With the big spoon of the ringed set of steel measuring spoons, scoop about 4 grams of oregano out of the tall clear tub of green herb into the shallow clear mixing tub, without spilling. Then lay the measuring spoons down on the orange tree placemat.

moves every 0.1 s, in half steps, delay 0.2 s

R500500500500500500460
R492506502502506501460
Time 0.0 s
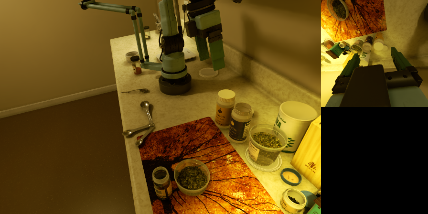C537 R531559371519597487484516597094

R483516505509514502460
R464532512518528504460
R442550517524542506466
R428564523529554509500
R420572525532560512500
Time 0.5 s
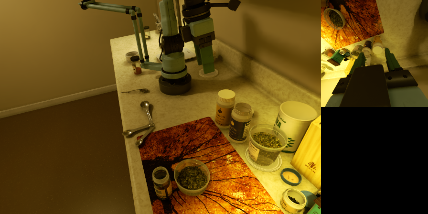C537 R528562372517598491494510599060

R418572526531562517500
R417570524530562521500
R417570524529562523500
R417570524527562526500
R416570526527562530500
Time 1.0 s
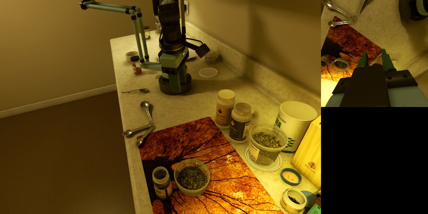C537 R506582379505599514549485586040

R415570524523560533500
R419568523522558536500
R423566522520556536500
R435554519516546531500
R454538512510530522500
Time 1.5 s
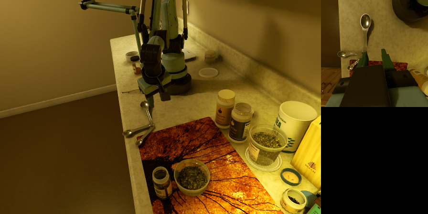C537 R485600386493593536589489545040

R474520505506516513500
R490508501
hold
hold
R499512504
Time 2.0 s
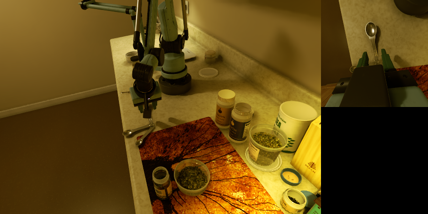C537 R477607388489589544597499526040

R498528509
R497540511
R496546509501502502500
R496542507
R497534505
R499522502
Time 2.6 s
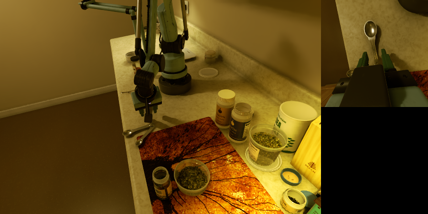C537 R476614390488589544597500526040

R501514502
hold
R500502500
hold
hold
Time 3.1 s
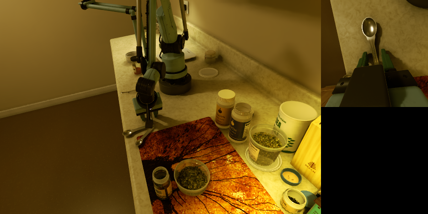C537 R476619391488589544597500525040

R500502500498500501460
hold
hold
R498502501500500500500
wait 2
R500500500
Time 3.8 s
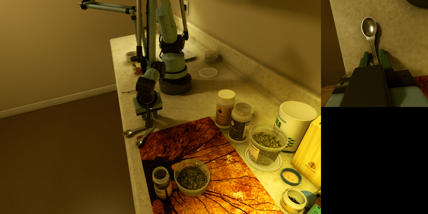C537 R476619391489589544597500525025

hold
hold
hold
R500492500
R502478499
R503456495500492500500
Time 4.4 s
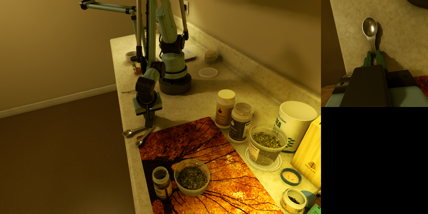C537 R476619391488589544597500525014

R506436490500482500500
R508418483500464500500
R510408475500448500500
R514404465500432500500
R518410460502422499500
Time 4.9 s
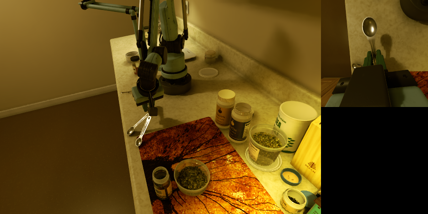C537 R477607389483589542593500537014

R521424455509418494500
R524436450516418490500
R527456447524420488500
R531474446527420491500
R535484445526418495500
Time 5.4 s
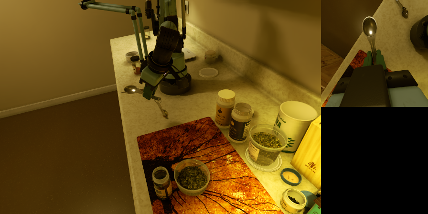C537 R482584377463589527545492589014

R540486446518418497500
R544486447510418497500
R546488447503418495500
R548490448504420491500
R553490449507420486500
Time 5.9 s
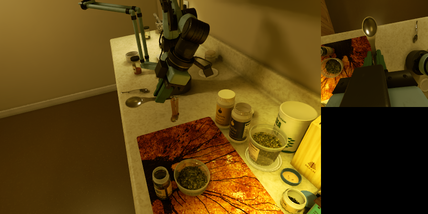C537 R492580363451587510476475594014

R556492452512420482500
R559494456516420481500
R561496457520418482500
R562494461525418483500
R561494465526420487500
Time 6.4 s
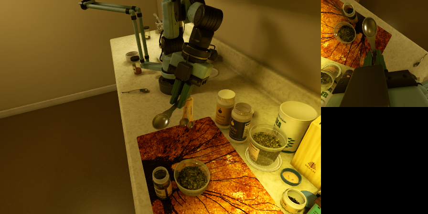C537 R506578351465593488418476552014

R564494469526420489500
R563494473527422491500
R562494477529424490500
R559494480531426492500
R558496483532426496500
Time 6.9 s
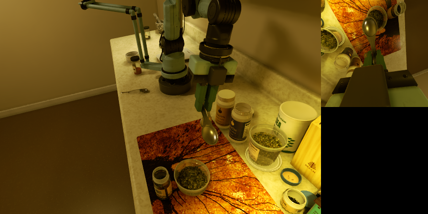C537 R522576343483598493403482481014

R556498485532428502500
R555502488531428506500
R549504489528430511500
R545506490526432514500
R536506495521438515500
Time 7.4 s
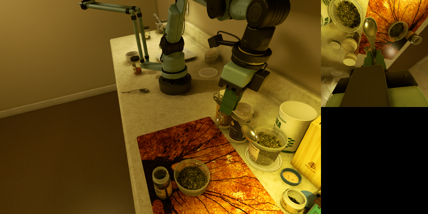C537 R536576339482598511435497424014

R528506497517446516500
R518504497512460513500
R512502497506474509500
hold
hold
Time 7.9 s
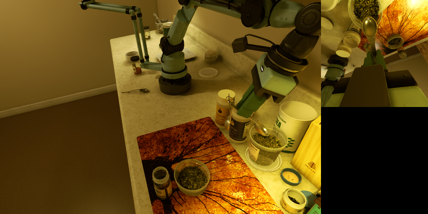C537 R543577337464592514475505403014

R500500500500500500500
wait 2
R502502499500496508500
R504506499502494514500
R511514495502490522500
R516522492503488526500
R520530491502488524500
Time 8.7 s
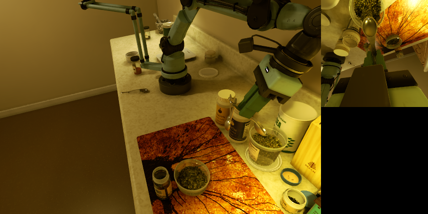C537 R544578337459590512480504402014

R517532493501492518500
R514532496500496508500
R510530499501498502500
R508526500
R510524499499500498500
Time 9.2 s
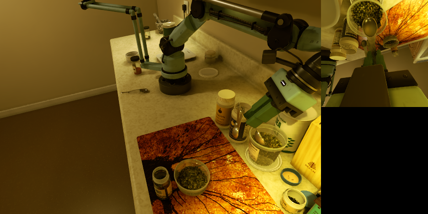C537 R548585335443582510487503401014

R510520499499500496500
R510516499500500494500
R508514500501500489500
R504514499500500485500
R500514500499500482500
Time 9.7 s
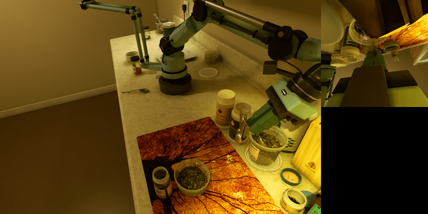C537 R551590335445583510488503401014

R500514500499500480500
R498510501499502480500
R496506501499504480500
R494500502499506480500
R493496504499506480500
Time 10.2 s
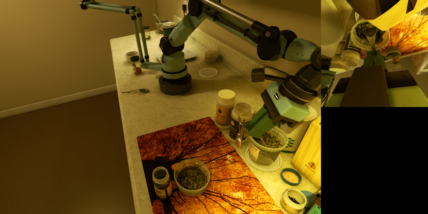C537 R551594335458590509488505401014

R493496504498506478500
R493498504498506476500
R490498503498506476500
R491498504496506476500
R491498504495506474500
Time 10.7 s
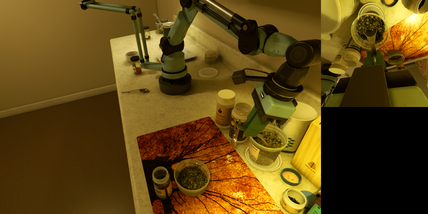C537 R549594336477597509484506401014

R491498504497506474500
R491500504497506472500
R493502504497506472500
R493502504495506472500
R493500504495506472500
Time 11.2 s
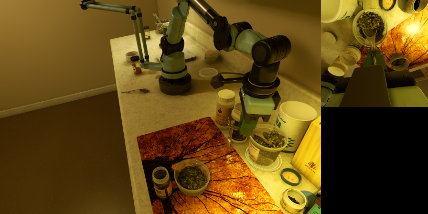C537 R547593337500600507480507402014

R493498506495506474500
R493494506495506474500
R491488506496508476500
R489484507494508477500
R491486504495506481500
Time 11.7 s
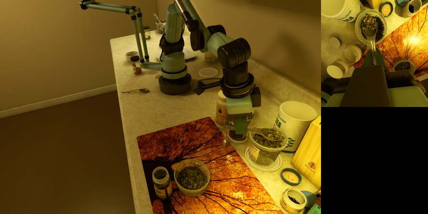C537 R545593338524597501476507403014

R493490504496504486500
R496492499498508494500
R497496497499514498500
R497496490500526500500
R496494485500540500500
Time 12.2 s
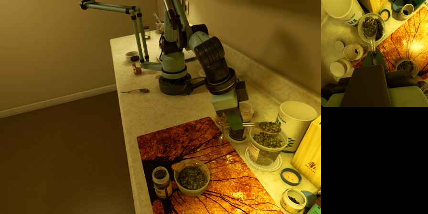C537 R543590339537593496472507404014

R492492479500556500500
R488490476500566500500
R486492477500572500500
R484492477500574500500
R480494478499576498500
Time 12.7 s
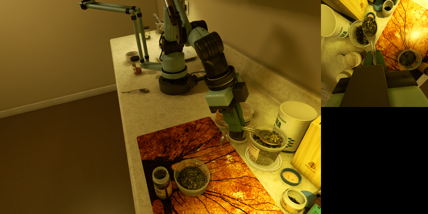C537 R542589335533593482437507422014

R478494481499578498500
R477498485500576500500
R478498487500576500500
R477500490500576500500
R475502492502576499500
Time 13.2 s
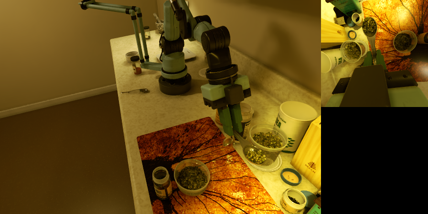C537 R536587330515593466403508478014

R476504494508576498500
R477508498515578494500
R480512501522576488500
R480514503525572483500
R485514504524562481500
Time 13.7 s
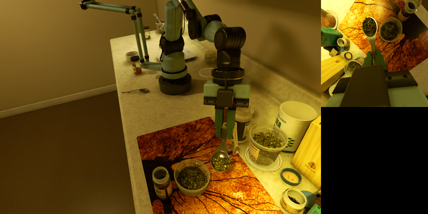C537 R530588328493595468410508543014

R489512505520550482500
R493510506513534486500
R497506503508522490500
hold
R500500500501504498500
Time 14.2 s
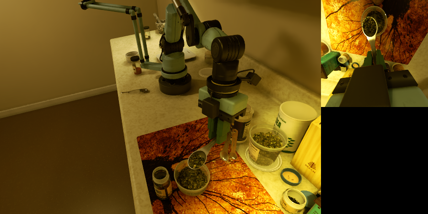C537 R527591330496599489443507582014

hold
hold
hold
R500500500
hold
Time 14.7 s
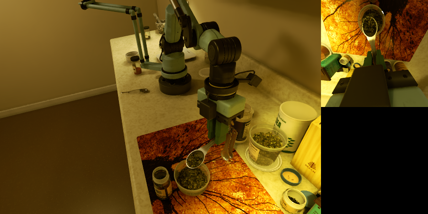C537 R527592330498600491447507585014

hold
hold
hold
hold
R504498493504512493500
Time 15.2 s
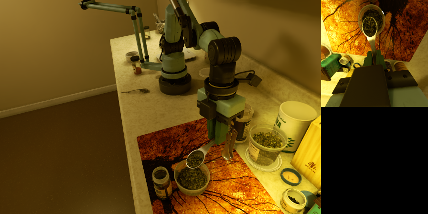C537 R527592330498600491447507585014

R508498481510526483500
R508494467515544469500
R504492460516558459500
R496488453514566451500
R486488454509568446500
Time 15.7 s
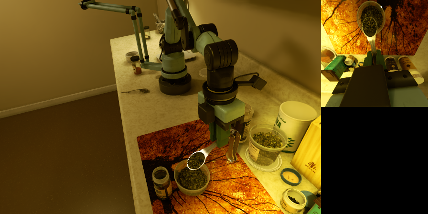C537 R528591326508600496463507593014

R475484459502568444500
R466482465495566441500
R458480476489562441500
R455482487482560441500
R456484499477552446500
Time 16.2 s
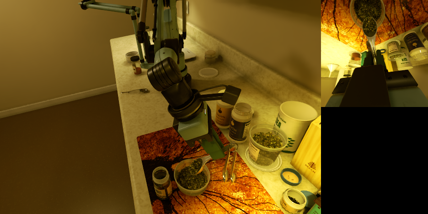C537 R524588316549586484523504597014

R458486507475542451500
R466490511475532459500
R469494516476528463500
R472496520476522465500
R474498519475514467500
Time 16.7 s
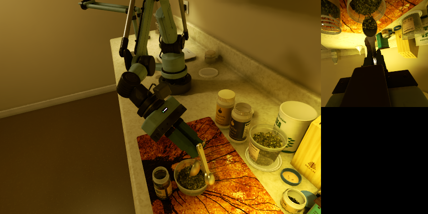C537 R513584315567551446563501578014

R478498518476506471500
R478500518476502471500
R478500518476500473500
R478500518477500475500
R483500515482500480500
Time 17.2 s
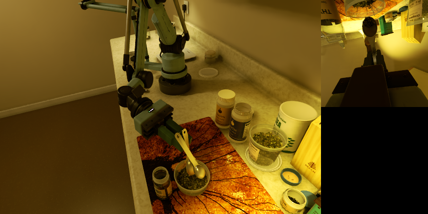C537 R507583320569521431571498570014

R490500511488498485500
R495500505
hold
R500500500500500500500
hold
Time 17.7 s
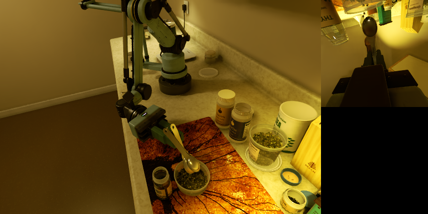C537 R503583324571497429571496571014

hold
hold
hold
R501496502503496505500
R500494506507488511500
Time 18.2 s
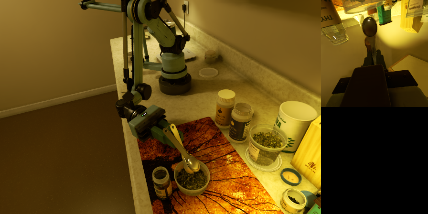C537 R503583324571496429571496571014

R497488513513478519500
R497484519518470528500
R496484524522464538500
R495486526521458542500
R493490527520454544500
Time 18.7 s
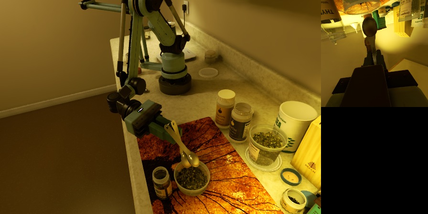C537 R503581326579512440561498580014

R493492527516448545500
R493498529514438552500
R493500529511428559500
R493500529505418565500
R495500528499412568500
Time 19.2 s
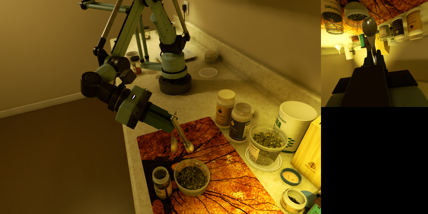C537 R501579333583553482521500598014

R498500525491410569500
R502500522484412564500
R507500519475410562500
R511502518470412558500
R518506520462412551500
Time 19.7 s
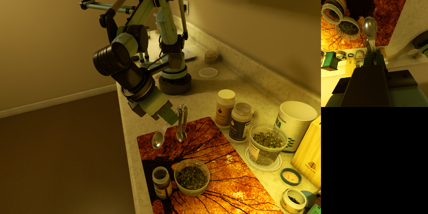C537 R500579340534590526449494586014

R523510523456412547500
R526512526452414539500
R528512528450416532500
R529514532452422523500
R530514536457426516500
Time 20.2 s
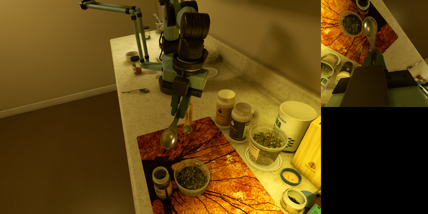C537 R505581345478597496407480531014

R529514540459424509500
R528514544460422504500
R526516545462428498500
R523516541465436495500
R517514535469450492500
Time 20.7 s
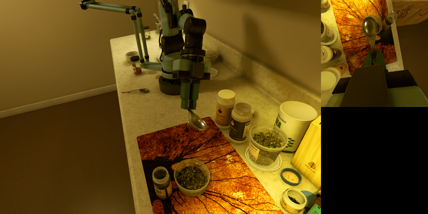C537 R513584355487582444408468475014

R515514525474464486500
R514512505485476475500
R514510484499482465500
R517506469508484461500
R518508464513484463500
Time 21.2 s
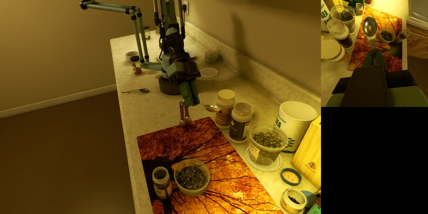C537 R517588362520565427420468449014

R518510464516484467500
R519512462519484470500
R523516453523484477500
R527524445525486485500
R530536442526492497500
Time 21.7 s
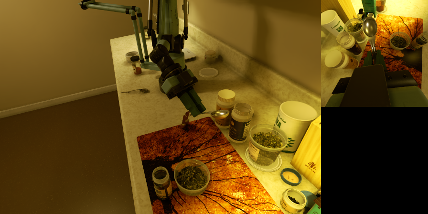C537 R521591353549561438423499437014

R530546442525496508500
R527552447522500519500
R522556457517502525500
R516558467514504529500
R514558474513504532500
